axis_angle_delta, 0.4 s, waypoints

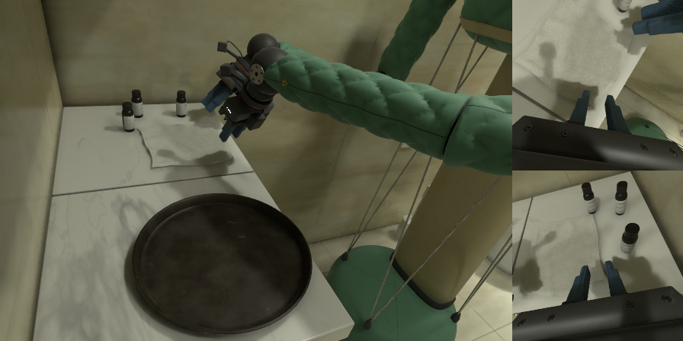R 747 -312 64, 70 4 -71, 5 -100 0, 28. L 741 -140 64, 17 -44 -88, -93 -36 0, 28. Camera 996 511 437, -38 -74 -56, -92 38 14

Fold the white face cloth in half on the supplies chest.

right position: -0.2 0.1 -4.4; rotation: 0.03 -1.00 0.00 16.7
left position: 0.1 0.2 -4.4
